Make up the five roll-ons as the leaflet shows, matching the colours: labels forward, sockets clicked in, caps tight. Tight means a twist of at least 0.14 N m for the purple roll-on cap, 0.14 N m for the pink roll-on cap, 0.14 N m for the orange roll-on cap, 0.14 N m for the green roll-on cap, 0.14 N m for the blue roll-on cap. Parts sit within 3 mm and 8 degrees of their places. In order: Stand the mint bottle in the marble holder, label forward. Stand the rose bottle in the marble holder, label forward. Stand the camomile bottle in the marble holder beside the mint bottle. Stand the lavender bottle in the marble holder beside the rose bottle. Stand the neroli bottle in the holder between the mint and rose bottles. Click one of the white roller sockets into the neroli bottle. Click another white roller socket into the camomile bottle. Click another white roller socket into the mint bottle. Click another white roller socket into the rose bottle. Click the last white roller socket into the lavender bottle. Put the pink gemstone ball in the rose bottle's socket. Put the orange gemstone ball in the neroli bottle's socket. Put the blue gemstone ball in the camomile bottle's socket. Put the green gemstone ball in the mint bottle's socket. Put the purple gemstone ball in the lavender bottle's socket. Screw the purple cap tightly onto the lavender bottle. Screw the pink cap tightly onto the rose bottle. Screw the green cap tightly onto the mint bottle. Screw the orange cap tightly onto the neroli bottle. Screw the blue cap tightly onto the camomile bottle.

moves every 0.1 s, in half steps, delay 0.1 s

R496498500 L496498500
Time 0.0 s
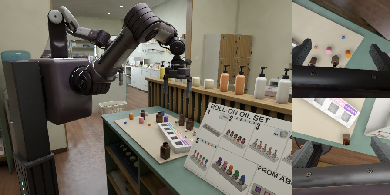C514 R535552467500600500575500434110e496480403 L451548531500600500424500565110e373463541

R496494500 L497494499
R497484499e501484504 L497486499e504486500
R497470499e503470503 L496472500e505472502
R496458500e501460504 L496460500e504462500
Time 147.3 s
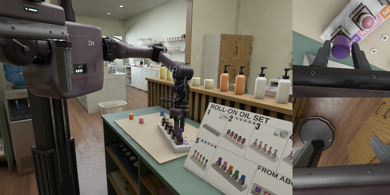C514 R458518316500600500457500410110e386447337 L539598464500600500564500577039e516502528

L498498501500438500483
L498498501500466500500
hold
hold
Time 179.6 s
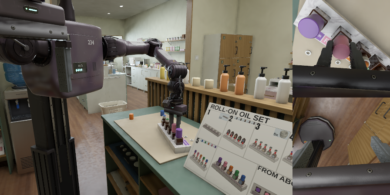C514 R458518316500600500457500410110e386447337 L536598479500600500433500574030e510494539

hold
L498498501501500497514
L498498501501500497509
L498498501500500500500
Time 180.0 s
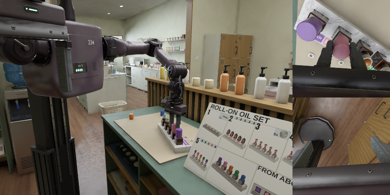C514 R458518316500600500457500410110e386447337 L536598479500600500436500577030e510494539

hold
L499500503500494500500
L498500501500470500500
L498498501500442500500
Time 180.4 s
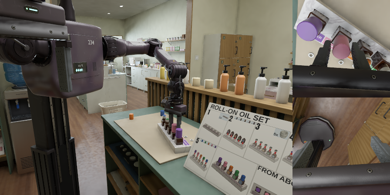C514 R458518316500600500457500410110e386447337 L536598479500600500435500576039e510494539

L498498501500418500500e501502497
L498500501500402500500
L498500501500396500500
L496498501500394500500
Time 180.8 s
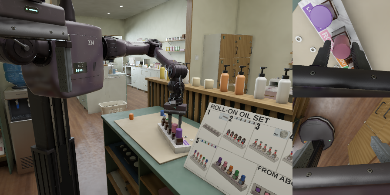C514 R458518316500600500457500410110e386447337 L536598479500600500404500527039e510495539

Re507498502 L496498501499394498500e501502497
L499498503499394498500
L499498503500394500500
L498500501500394500500
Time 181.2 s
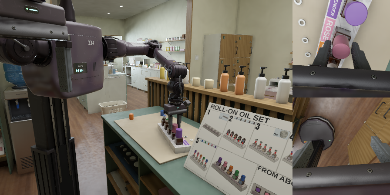C514 R458518316500600500457500410110e386447338 L536598479500600500414500448039e509496540

L498500501500396500500
L498498501500394500500
L498498501500394500500e505500496
L498500501500394500500
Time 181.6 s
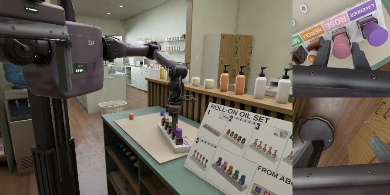C514 R458518316500600500457500410110e386447338 L536598479500600500469500405039e509499540

L498498501500394500500
L496498501500394500500
L498500501500394500500
L498500501500398500500
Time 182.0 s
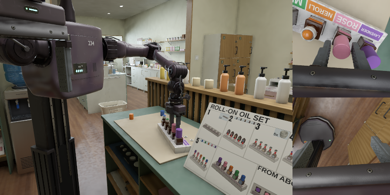C514 R458518316500600500457500410110e386447338 L536598479500600500557500418039e508499541

L498498501500416500500e503502497
L498498501500438500483
L500498500500466500500
hold
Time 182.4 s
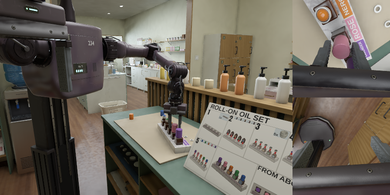C514 R458518316500600500457500410110e386447338 L536598479500600500593500464039e508500541

L498500501500498500500
hold
hold
L498500501500506500500
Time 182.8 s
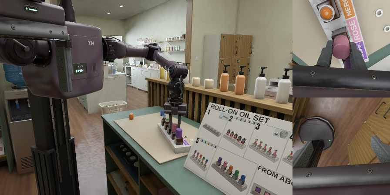C514 R458518316500600500457500410110e386447338 L536598479500600500597500474030e508501541

L498500501500528500500
L498500501500556500490
L498500501500580500500
L498500501500594500500e506492493
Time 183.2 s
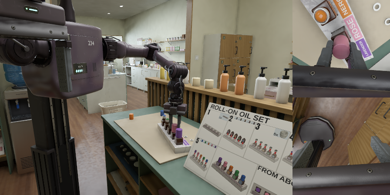C514 R458518316500600500457500410110e386447338 L536598479500600500588500453029e508500541

L498500501500600500500
L498500501500602500500
L498500501500600500500
L498500501500600500500e505492496
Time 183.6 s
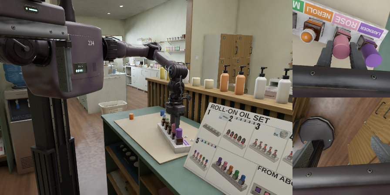C514 R458518316500600500457500410110e386447338 L536598479500600500533500405029e509499540

L499500503500602500500
L499500503500602500500
L499500503500600500500
L498500501500600500500e505492496
